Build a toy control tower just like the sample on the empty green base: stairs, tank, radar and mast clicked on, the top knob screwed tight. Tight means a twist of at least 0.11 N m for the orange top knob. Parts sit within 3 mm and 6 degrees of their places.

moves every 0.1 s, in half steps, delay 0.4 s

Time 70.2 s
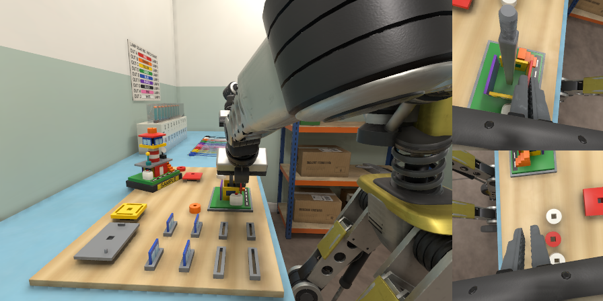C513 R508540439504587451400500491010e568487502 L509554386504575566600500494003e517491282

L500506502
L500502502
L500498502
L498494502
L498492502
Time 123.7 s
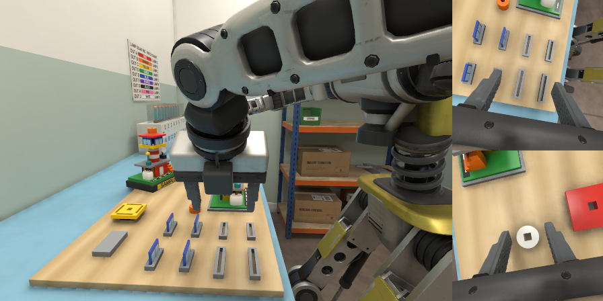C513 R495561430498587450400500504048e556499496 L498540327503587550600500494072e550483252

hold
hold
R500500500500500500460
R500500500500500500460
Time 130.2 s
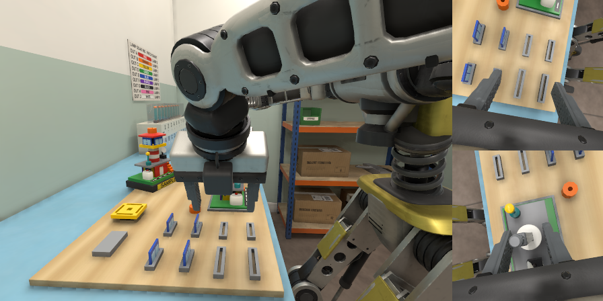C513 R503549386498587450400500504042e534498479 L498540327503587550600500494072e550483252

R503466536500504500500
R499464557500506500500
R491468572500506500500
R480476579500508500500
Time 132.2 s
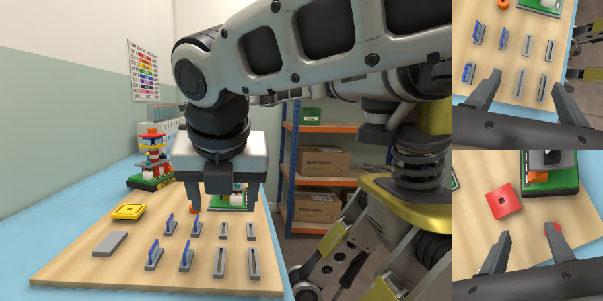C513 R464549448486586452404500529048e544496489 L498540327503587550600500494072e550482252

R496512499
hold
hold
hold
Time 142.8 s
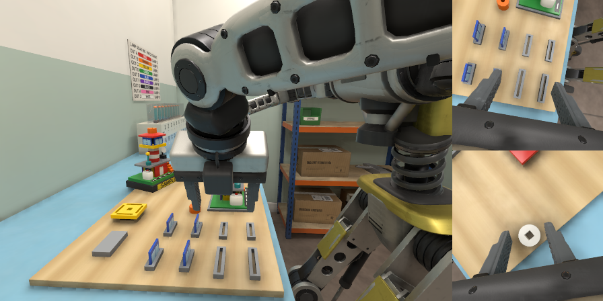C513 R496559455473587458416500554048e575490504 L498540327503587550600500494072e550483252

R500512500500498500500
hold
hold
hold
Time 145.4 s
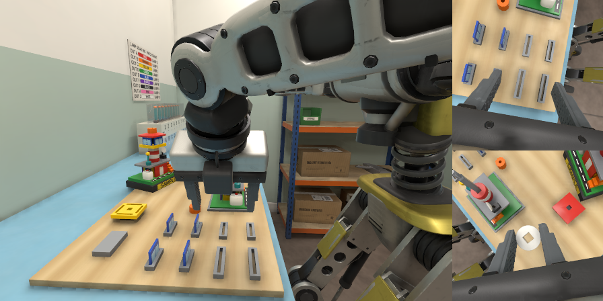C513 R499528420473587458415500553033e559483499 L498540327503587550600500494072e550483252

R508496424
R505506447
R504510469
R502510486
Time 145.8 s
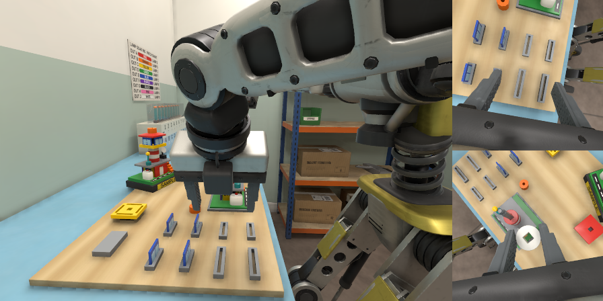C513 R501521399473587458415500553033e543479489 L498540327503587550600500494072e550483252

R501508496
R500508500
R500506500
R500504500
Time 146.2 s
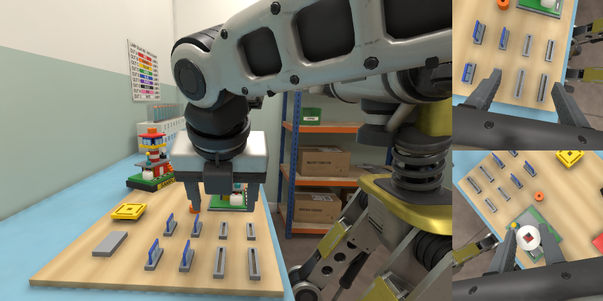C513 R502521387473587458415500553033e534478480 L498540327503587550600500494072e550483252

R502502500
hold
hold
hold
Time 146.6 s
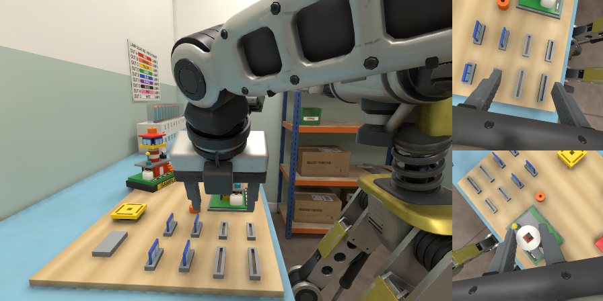C513 R502523386473587458415500553033e534479479 L498540327503587550600500494072e550483252

R500502500
Re500494498
R498504498
R498504496
R498506496
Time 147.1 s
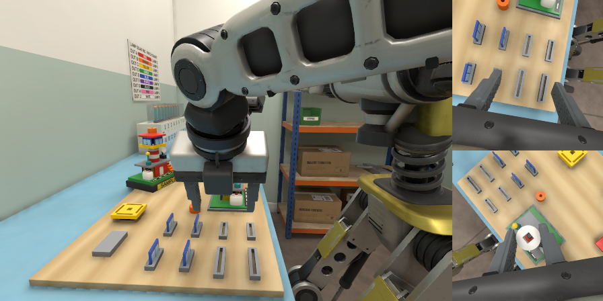C513 R503523386473587458415500553033e534479479 L498540327503587550600500494072e550483252

R498504498
R498504500
R498506500500502500500
R500508502
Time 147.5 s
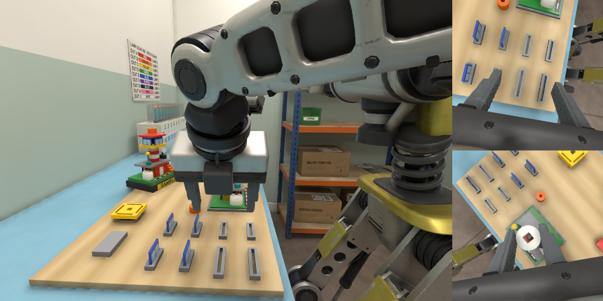C513 R502524386473587458415500553033e534478479 L498540327503587550600500494072e550483252

R500510502
R500512500
R500512500
R500514500
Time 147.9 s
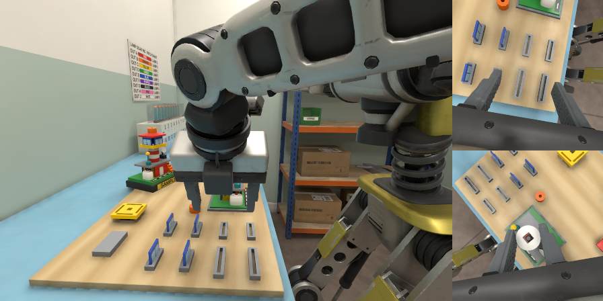C513 R502525385473587458416500554033e533479479 L498540327503587550600500494072e550483252

R502516500
R502520500
R500528500
R500534500
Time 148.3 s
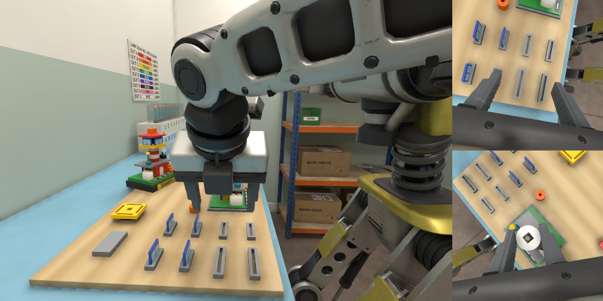C513 R502528386473587458416500554033e533480479 L498540327503587550600500494072e550483252

R500536502
R500534502
R500530500
R500524500
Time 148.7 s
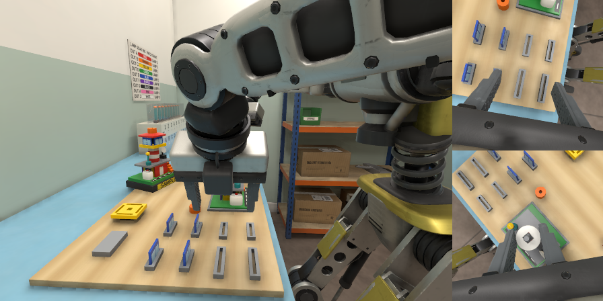C513 R502533385473587458416500554033e533483479 L498540327503587550600500494072e550483252

R500518500
R500512500
R500506500
hold
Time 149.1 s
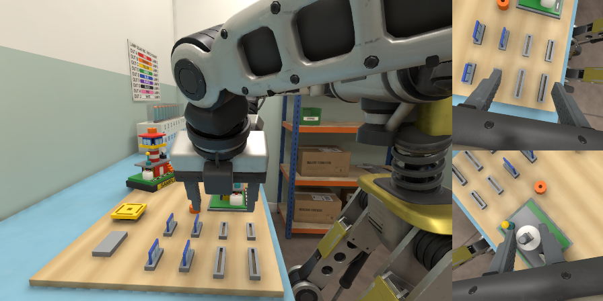C513 R502541386473587458416500554033e533487479 L498540327503587550600500494072e550483252

hold
R500504500500500498515 L491498505500494500500
R500504500500500498510 L479494513500484500500
L465492525500472500500
R500496502 L452494534500462502500e470486516
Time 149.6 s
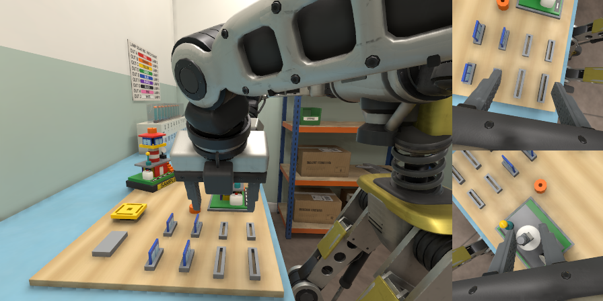C513 R502542386473586458416500554033e533488479 L498540327503587550600500494072e550483252

R503492506 L441502540500452502500e457482526
R505490507 L433510545500448500500
R505486507 L431514545500446500500
R503484510 L431516543500446500500
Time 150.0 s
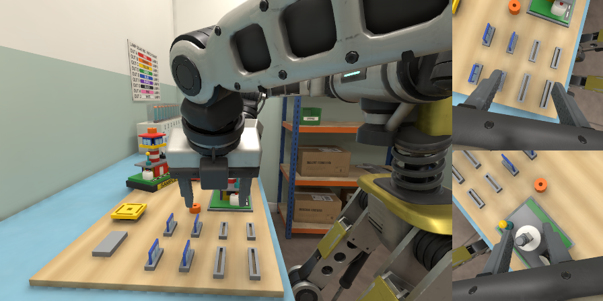C513 R502543386473587458416500554043e533489479 L494539330497587550600500506072e548482254

R503482524e517484520 L431518543500446502500
R505482542e533482534 L431520545500444502500
R508480563 L431522545500444500500e436492571
R508480582 L429522543500446500500
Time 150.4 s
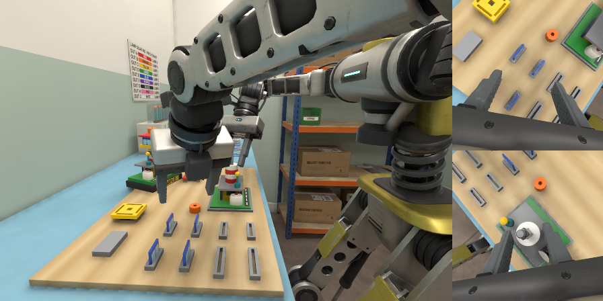C513 R503541387473587458416500554043e534487480 L480541340479587545590500543072e537479260

R508488596 L431524545500446502500
R509498602 L435528545500446502500
R509506604 L441530542498446502500
R509512604 L446530537498448500500
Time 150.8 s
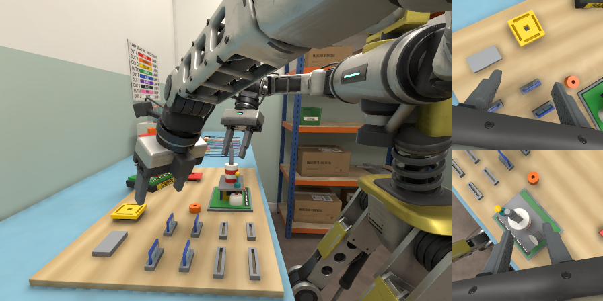C513 R504536396473587458416500554043e542484488 L465545349463587532565500576072e523477274

R506518596 L455530528500458500500
R505520584 L466530520500470502500
R504518562 L479522511500484500500
R503514540 L491512505500494500500
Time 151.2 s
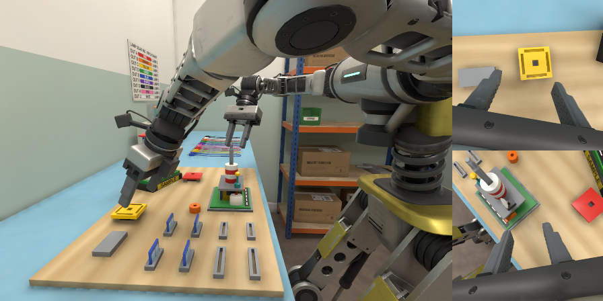C513 R506535418473586458416500554043e563485500 L451551359452587515530500595072e512480292

R500508518
L500502500
hold
hold
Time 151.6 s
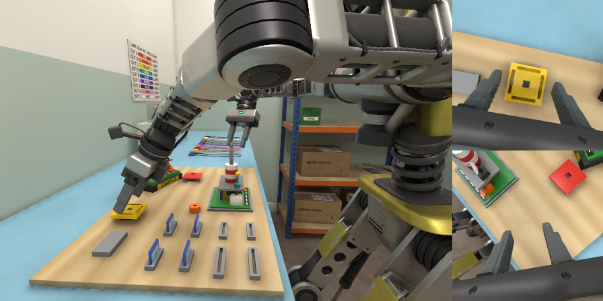C513 R508539436473586457416500554043e579487505 L443557364450587503506500600072e507485306

L500504498
L500508498
L502514500
L504518501
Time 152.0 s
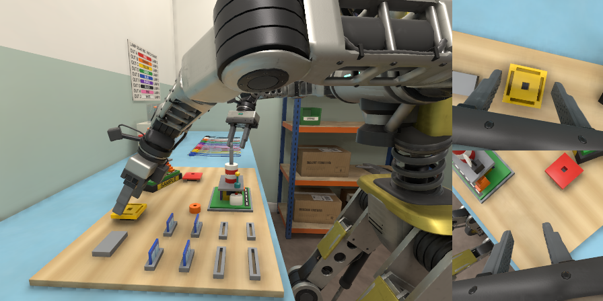C513 R508540439473587458416500554043e580487505 L443558364450587503506500600072e507486306

L504518499
L502512498
hold
L500500500
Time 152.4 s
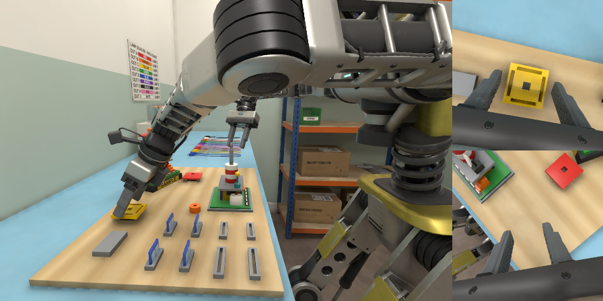C513 R508540439473587458416500554043e580487505 L443560364450587503506500600072e507487306

L500500500500500500460
L500500500500500500460
L500500500500500500460
L500500500500500500490
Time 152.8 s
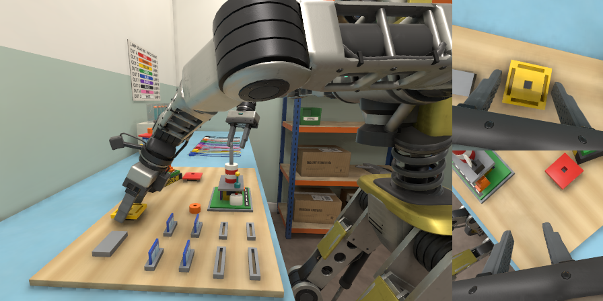C513 R508540439473587458416500554043e580487505 L443562364450587503506500600072e507488306

L500500500500500500490
L502496500500500500490
L504490499e500488498
L514476502e501478492
L527464505e502474488
L543446507e506460481
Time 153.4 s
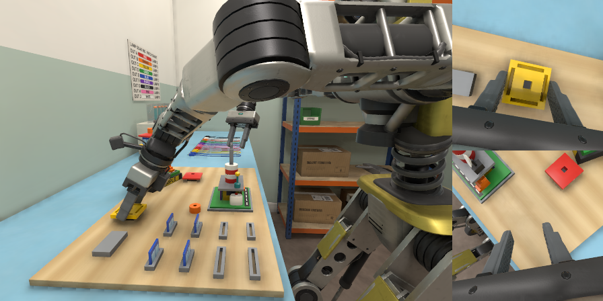C513 R508540439473587458416500554043e580487505 L443562364450587503506500600057e507488306

L558434511
L569430517
L573432521
L576438527
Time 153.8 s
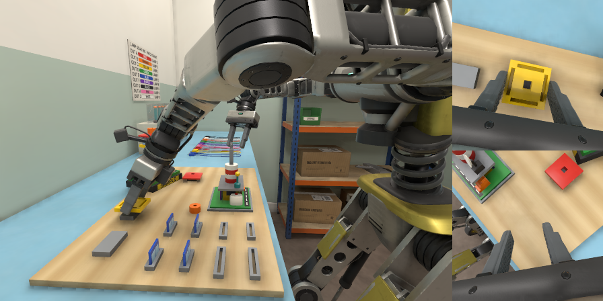C513 R508540439473587458416500554043e580486505 L447557365450587503506500600057e508484304

L579440532
L579444536
L579448538
L582452540e502460534
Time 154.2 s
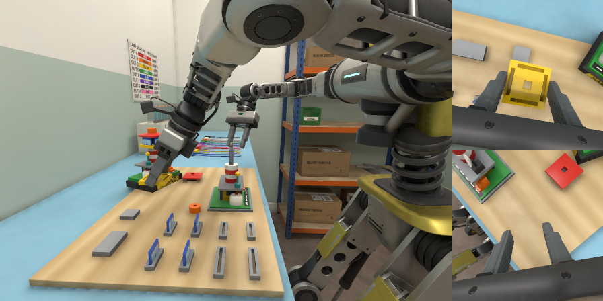C513 R508540439473587458416500554043e580487505 L461542368450586503506500600057e510474300

L582456540
L580466540
L578478540
L563492534
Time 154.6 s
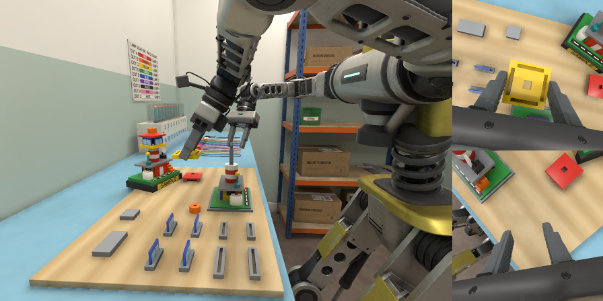C513 R508540439473587458416500554043e580487505 L478530375450586503506500600057e511467303

L545504524
L526508513
L508508503
L500508500
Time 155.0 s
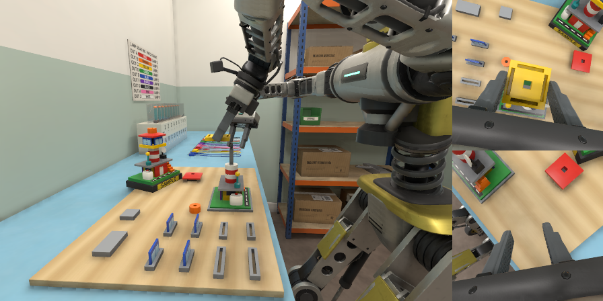C513 R508540439473587458416500554043e580487505 L496522384450587503506500600057e511460313

L498508498
L500504500
hold
L500500502
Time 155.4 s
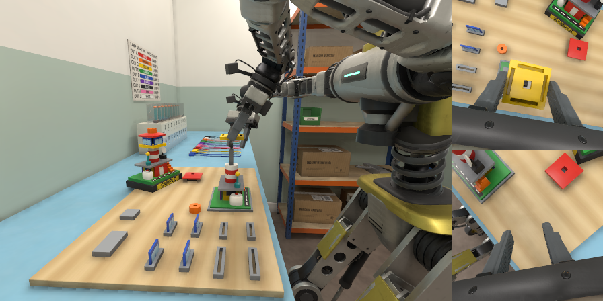C513 R508540439473587458416500554043e580487505 L503523387450587503506500600057e511459318

hold
hold
hold
hold
L498502500
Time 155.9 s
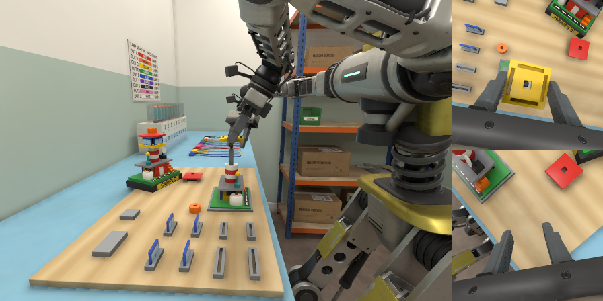C513 R508540439473587458416500554043e580487505 L502524387450587503506500600057e511460318

L498504500
L498504500
L500506500
L500508500
L500508500
L500508500
L500510500
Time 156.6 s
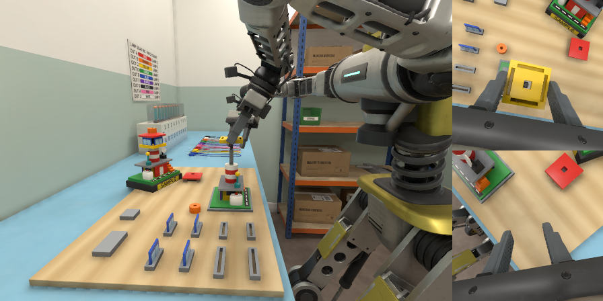C513 R508540439473587458416500554043e580487505 L502525387450587503506500600057e510460318

L500512498
L500514498
L502518498
L502524500e499504508
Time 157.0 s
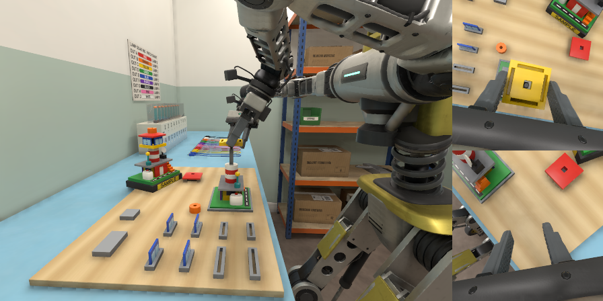C513 R508540439473587458416500554043e580487505 L502527387450587503506500600057e510461319

L500530500
L498532502
L500532500
L500526500
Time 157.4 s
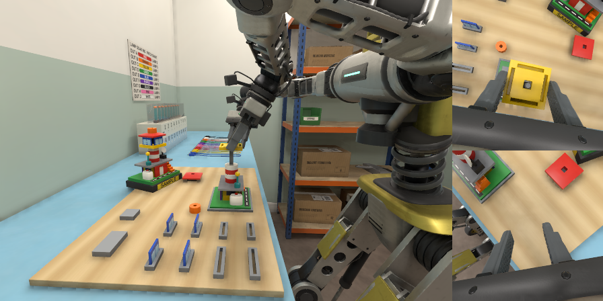C513 R508540439473587458416500554043e580487505 L502530387450587503506500600057e509463319

L500520500
L500510500
L500504500
hold
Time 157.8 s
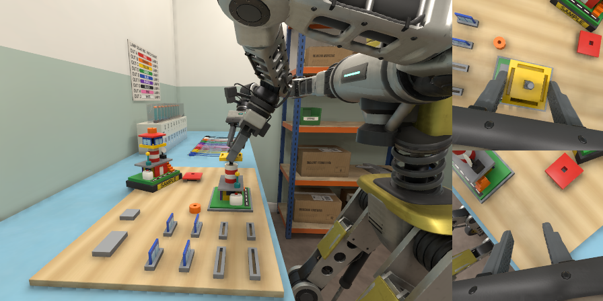C513 R508540439473587458416500554043e580487505 L502537387450587503506500600057e509466321

hold
hold
L502500500500500500514
L500500500500500500509
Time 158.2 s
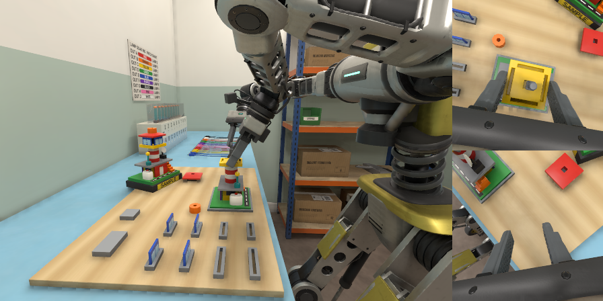C513 R508540439473587458416500554043e580487505 L502540387450587503506500600057e508468321

L500500500
hold
hold
hold
L502496500
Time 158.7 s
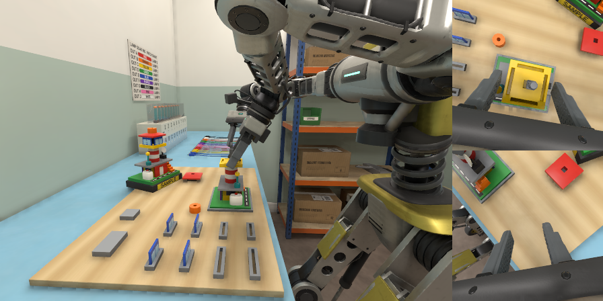C513 R508540439473587458416500554043e580487505 L502540387450587503506500600067e508468321

L504494499
L504492499
L506490499
L506490499
L506490499
L508486497500506500500
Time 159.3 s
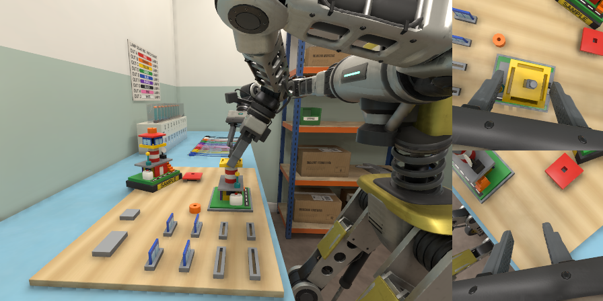C513 R508540439473587458416500554043e580487505 L503539387450587503506500600066e508467321

L511480493500514502500
L516476480500524502500
L516472466501536504500
L504476453501544504500
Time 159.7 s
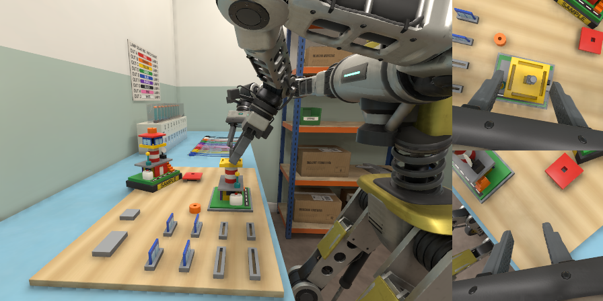C513 R508540439473587458416500554043e580487505 L504537387450587503506500600066e509466321

L491484445500550502500e531498377
L479496442502552504500e543510365
L469506444502552504500e554524370
L463516448502554504460e560530385
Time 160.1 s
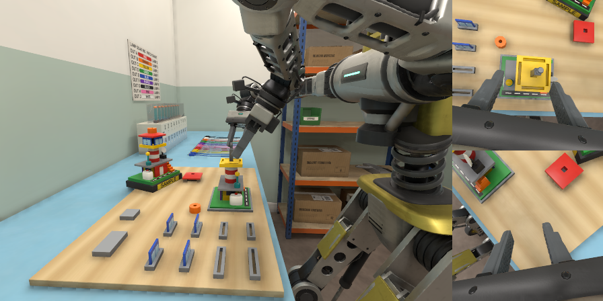C513 R508540439473587458416500554043e580487505 L507532383450586512524500597066e510463311

L459520451502554504460
L462524454502552504462
L465528460502548502500
L465532464504546501500
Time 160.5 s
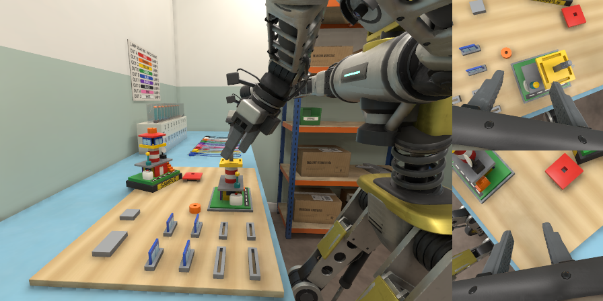C513 R508540439473587458416500554043e580487505 L503530370456584532559500581066e519465284

L465536466504548503500
L468540468502548504500e505546489
L472544473502548502500
L477548477504548501500
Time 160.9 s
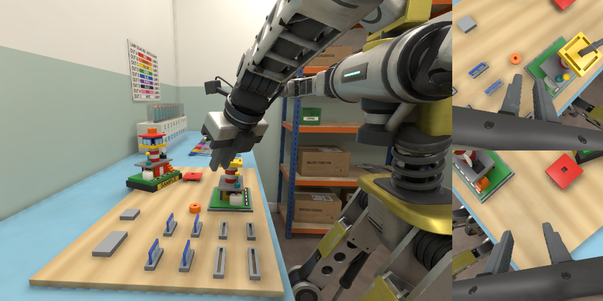C513 R508540439473587458416500554043e580486505 L494536360471582548585500552017e530471267

L482546482504542501500
L488540487504532501500
L495528495502518502500
L500516500500508502500
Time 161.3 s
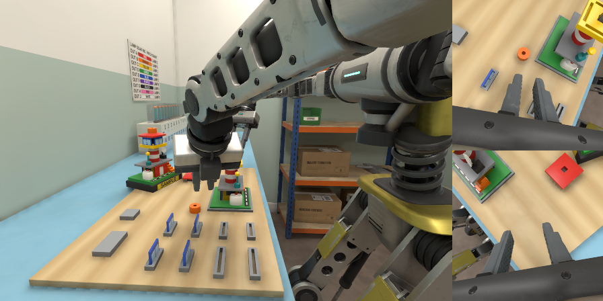C513 R508540439473587458416500554043e580487505 L487545353489581558598499519017e532480264

L500508500
hold
hold
hold
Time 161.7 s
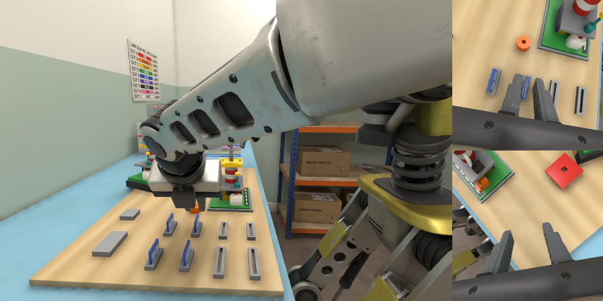C513 R508540439473587458416500554043e580487505 L484553350503579562600500495017e529488266

L500504500
L500510500
L502518500
L502522500
L502520500
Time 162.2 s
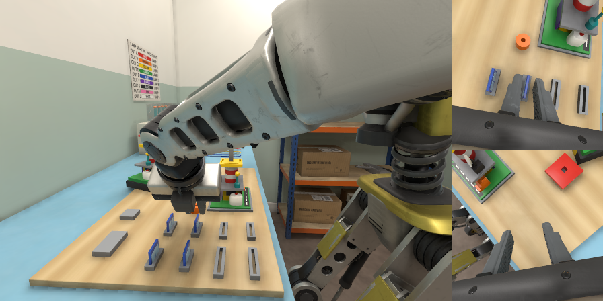C513 R508540439473587458416500554043e580487505 L484554350503579561600500494017e529488267

L502514500500498498500
L502508500
L500502500500500500500
hold
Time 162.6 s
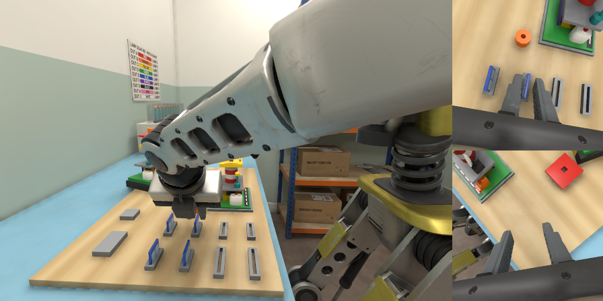C513 R508540439473587458416500554043e580487505 L484558350503579561600500494017e529490267

hold
L500500500500500500483
hold
hold
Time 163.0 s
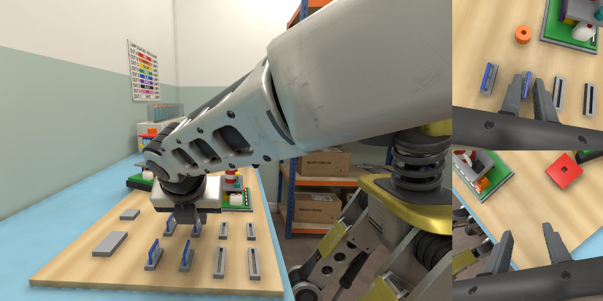C513 R508540439473587458416500554043e580487505 L485560350503579561600500495017e529490267

hold
hold
L500498500
L502494500
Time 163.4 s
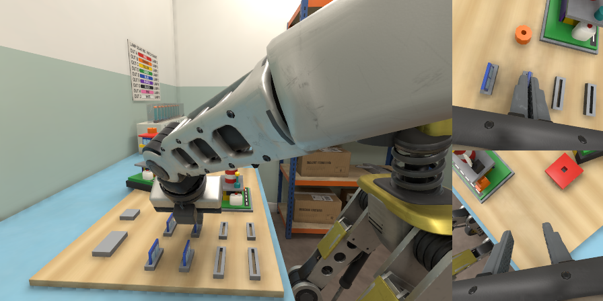C513 R508540439473587458416500554043e580487505 L485560350503579561600500495003e529490267

L502486498
L502480500
L503468508
L502454516
L508436529
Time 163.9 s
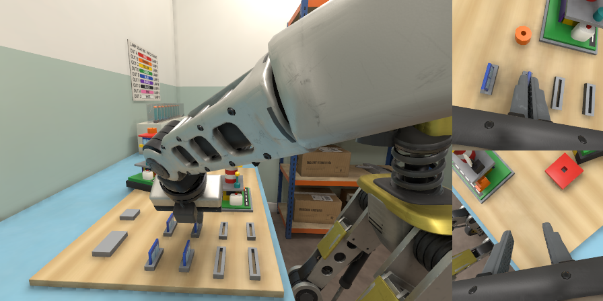C513 R508540439473587458416500554043e580487505 L485559350503579561600500495003e529490267

L515422542e491462509
L521422556e484454518
L527430567
L528440577
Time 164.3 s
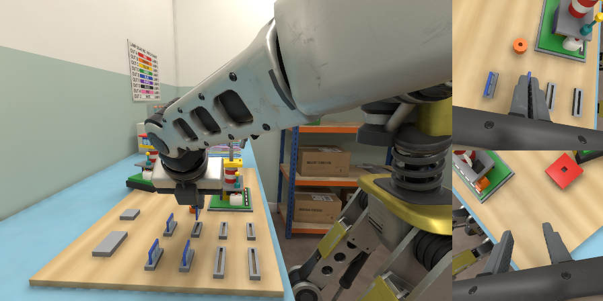C513 R508540439473587458416500554043e580487505 L485550353503579561600500495003e529487266

L529450581
L527468583
L523484584
L517498568
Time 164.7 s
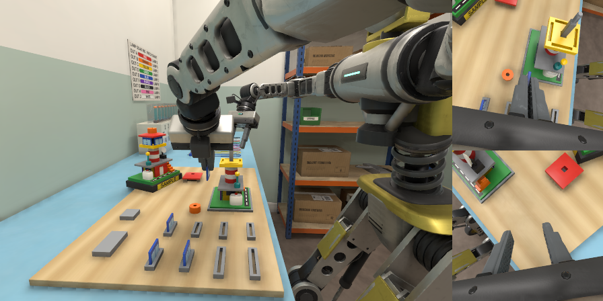C513 R508540439473587458416500554043e580487505 L490534366503579561600500495003e526478270

L512508547
L507510523
L501510508e497496506
L500510500
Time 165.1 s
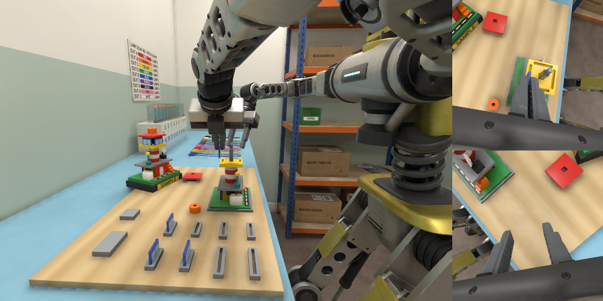C513 R508540439473587458416500554043e580486505 L496528384503579561600500495003e518473282

L500508498
L500506498
L500504500
hold
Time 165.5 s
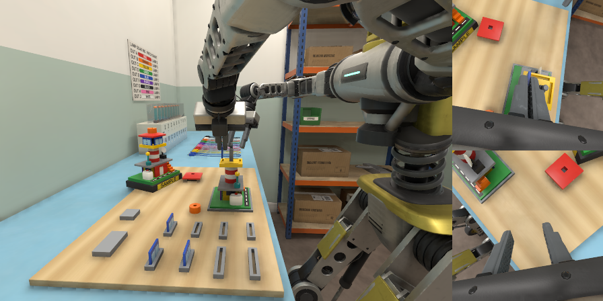C513 R508540439473587458416500554043e580486505 L497530389503579561600500495003e515472287

hold
hold
hold
L500502500
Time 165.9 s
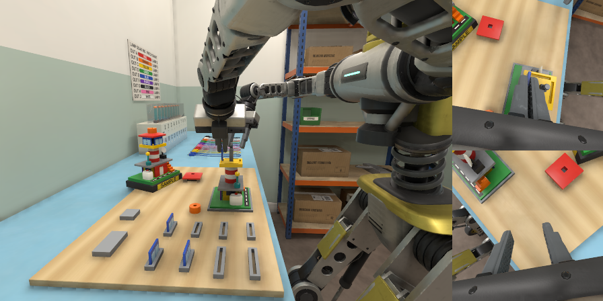C513 R508540439473587458416500554043e580486505 L497531388503579561600500495003e515472287

hold
L500504500
L500506500
L500506498
L500506498
L500506500
hold
